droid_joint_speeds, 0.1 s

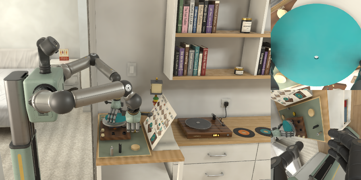R joints 132 64 -125 98 -61 46 -128, 539 -286 336, 7 61 -79, -9 -78 -61, 50, tips 0 -35 145, 23 33 147, 0 33 147, -23 33 146. L joints 109 47 -121 111 -69 6 31, 489 256 124, -1 -2 -100, 51 86 -2, 126, tips 0 94 132, 23 -90 136, 0 -91 135, -23 -89 136. Torso joints 749. Base. Camera 367 -1552 954, 13 94 -32, 99 -14 2

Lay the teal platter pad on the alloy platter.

[-0.01, -0.01, 0.00, -0.01, 0.00, 0.00, 0.00, 0.60, 0.000, 0.000, 0.000, 0.000, 0.000, 0.000, 0.000, 0.000, 0.000, 0.000, 0.000, 0.000, 0.08, 0.30, -0.04, 0.11, -0.08, -0.03, -0.20, 0.00, 0.000, 0.000, 0.000, 0.000, 0.000, 0.000, 0.000, 0.000, 0.000, 0.000, 0.000, 0.000, 0.000, 0.000, 0.000, 0.00]
